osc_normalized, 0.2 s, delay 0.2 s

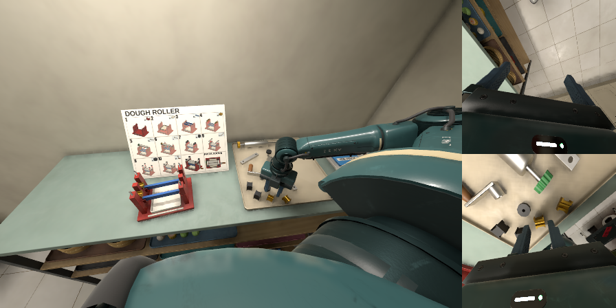R 303 -351 56, 0 0 -100, -87 -50 0, 35. L 275 419 253, 0 0 -100, -50 87 0, 110. Base. Head -31 43. Camera 100 -43 563, 62 -38 -69, -52 -86 0

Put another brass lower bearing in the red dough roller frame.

[-0.007, 0.006, -0.086, 0.001, 0.002, 0.012, 0.36, 0.000, 0.000, 0.000, 0.000, 0.000, 0.000, -1.00, 0.000, 0.000, 0.000, 0.000, 0.000]
